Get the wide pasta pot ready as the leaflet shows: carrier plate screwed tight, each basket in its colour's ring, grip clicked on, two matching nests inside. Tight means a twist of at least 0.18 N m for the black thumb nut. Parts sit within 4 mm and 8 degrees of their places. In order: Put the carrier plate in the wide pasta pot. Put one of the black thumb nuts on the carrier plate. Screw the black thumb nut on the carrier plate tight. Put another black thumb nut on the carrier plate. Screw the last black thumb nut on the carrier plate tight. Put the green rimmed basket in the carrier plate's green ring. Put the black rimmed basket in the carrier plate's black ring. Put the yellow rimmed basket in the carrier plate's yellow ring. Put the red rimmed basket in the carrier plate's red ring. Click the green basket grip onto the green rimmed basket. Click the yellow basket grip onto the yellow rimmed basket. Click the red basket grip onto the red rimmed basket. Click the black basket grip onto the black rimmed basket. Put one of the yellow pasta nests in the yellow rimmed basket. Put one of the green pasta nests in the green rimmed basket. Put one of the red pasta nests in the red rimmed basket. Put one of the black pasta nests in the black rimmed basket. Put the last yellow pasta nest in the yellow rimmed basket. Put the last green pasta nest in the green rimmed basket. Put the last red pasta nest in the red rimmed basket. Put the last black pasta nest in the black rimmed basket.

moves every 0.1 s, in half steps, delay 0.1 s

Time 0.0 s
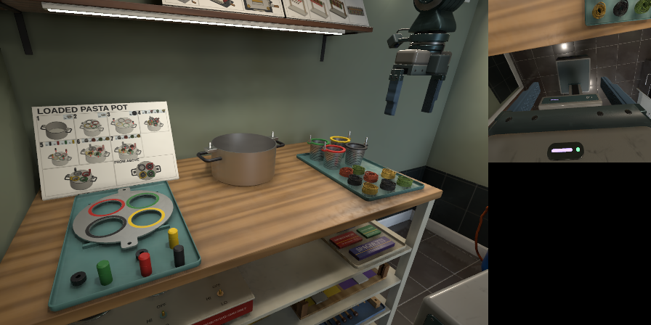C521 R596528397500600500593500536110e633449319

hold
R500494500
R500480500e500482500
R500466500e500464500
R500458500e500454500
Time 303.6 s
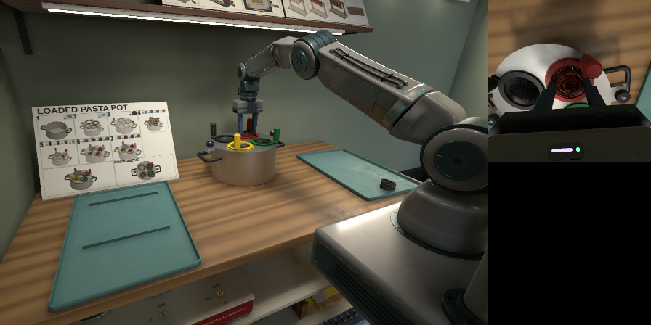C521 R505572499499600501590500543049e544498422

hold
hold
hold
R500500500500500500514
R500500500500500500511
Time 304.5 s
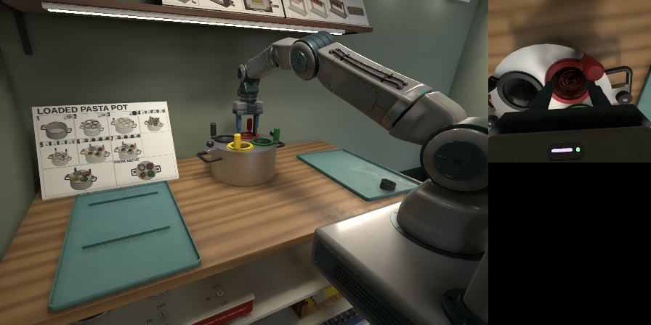C521 R505572499499600501590500543060e544498422

R500488500
R502486499
R502488499
hold
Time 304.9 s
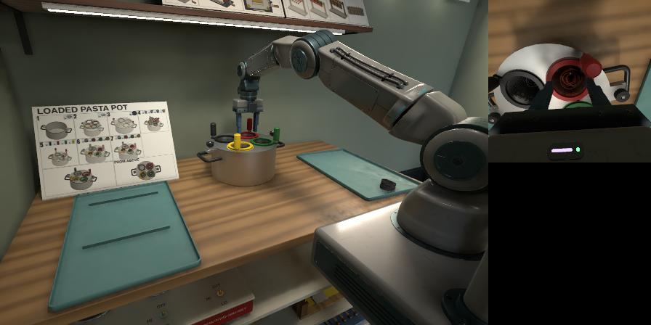C521 R505570499499600501590500543060e544497421

R500498500
hold
hold
R500500500500500500460
R500500500500500500460
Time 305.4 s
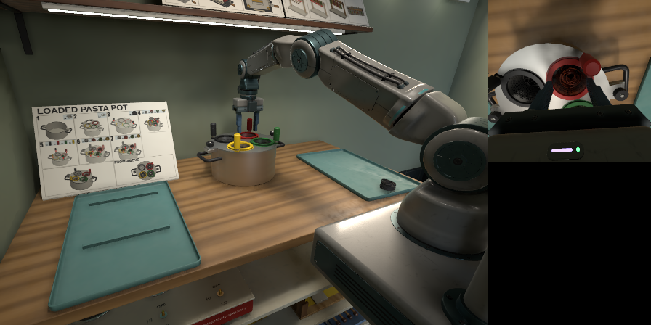C521 R505569499499600501590500543055e544497421

R500500500500500500460
hold
hold
hold
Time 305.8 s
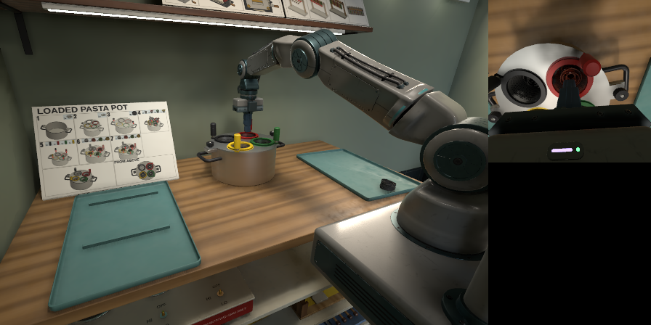C521 R505569499499600501590500543000e544497421

R501500497505500502500
R505500493514500506500
R506508490518500509500
R504524494512500507500
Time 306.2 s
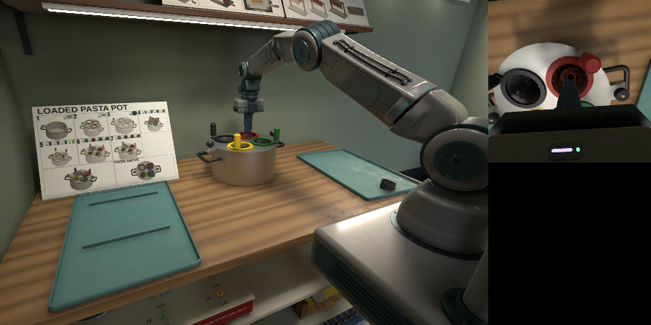C521 R506570498496600508590500543000e544489417

R500536500506500504500
R497536504e488512499
R502526504
R502518504
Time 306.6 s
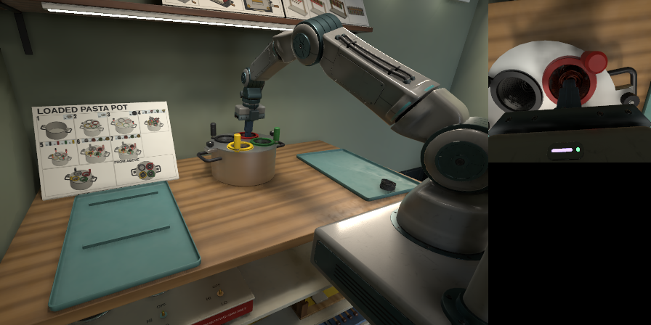C521 R505577499494599511590501543000e543490416

R499512503
R499508503
R496504502
R495502504
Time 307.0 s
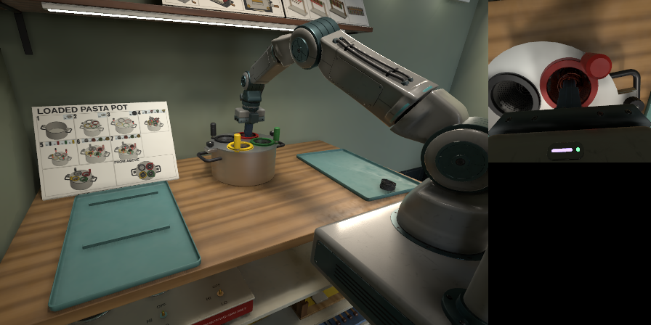C521 R505578499494599511590501543000e543491417

R495504504
R495504504
R497504504
hold
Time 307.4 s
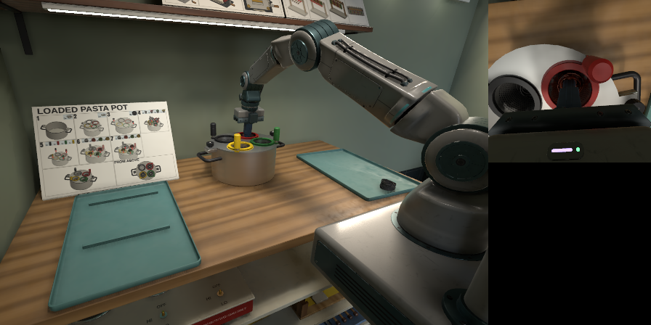C521 R504578500494599511590501543000e542493417

R498500501
R500494500
R500486500
R502474499
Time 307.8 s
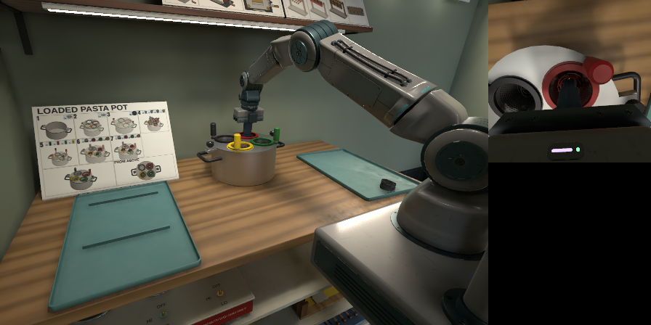C521 R504577500494599511590501543000e543492417

R503466496496500497500
R503466496490500494500
R501472497485500492500
R503482501486500494500
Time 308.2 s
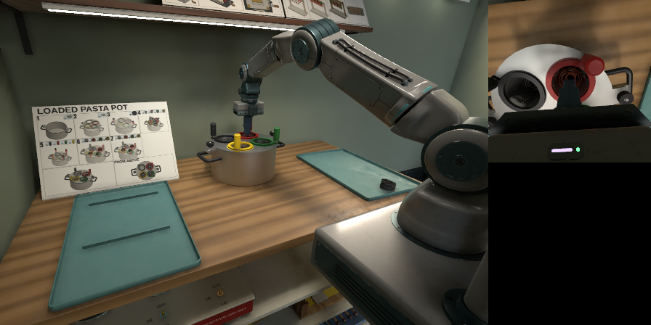C521 R505571499498600505590500543000e543493419

R502490499489500496500
hold
hold
hold
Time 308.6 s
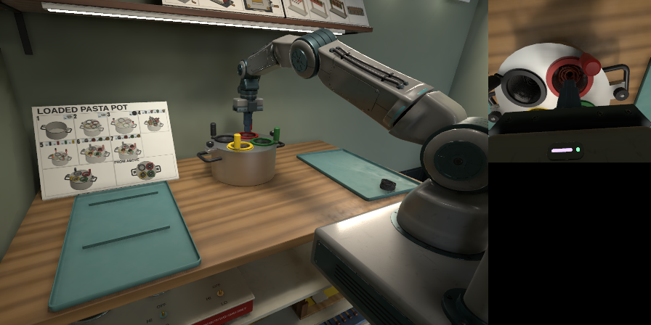C521 R505569499499600500590500543000e544497421

R504482498
R514462493500500500521
R543446484500504500500
R572442474500506500533
R593450468500510500500
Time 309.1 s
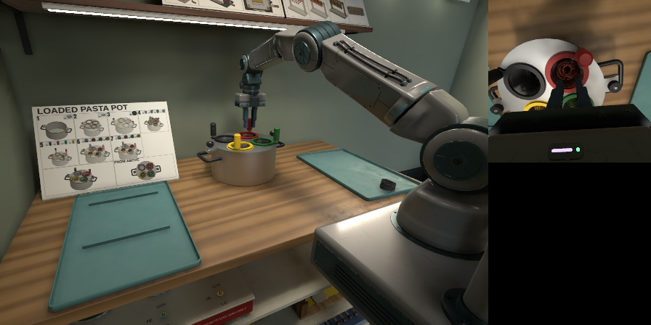C521 R511562497499600500591500541036e548485416

R602464464500512500520
R606478462499514498500
R606482462499516498500
R605486460499518498500
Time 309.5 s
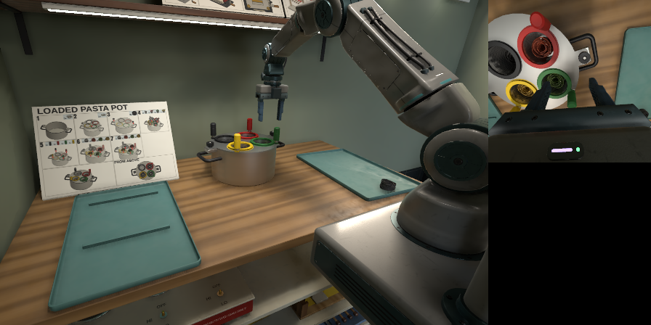C521 R532555490499600501594500533068e557469407

R605490460500518500500e537450462
R606494462500518500500
R607498464499518498500
R609502463499518498500
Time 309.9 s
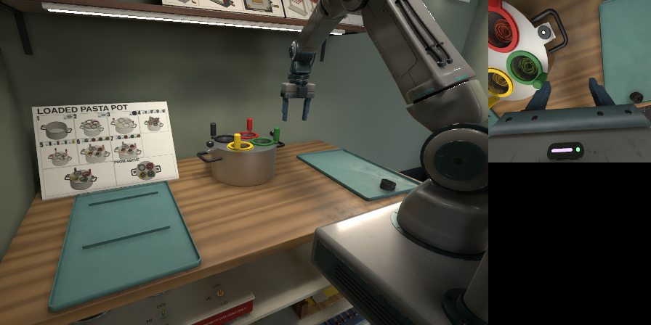C521 R554553482499600501598500521068e565459400

R608506461500518500500
R606510462500518500500
R604514463497518499500
R604518463497518499500
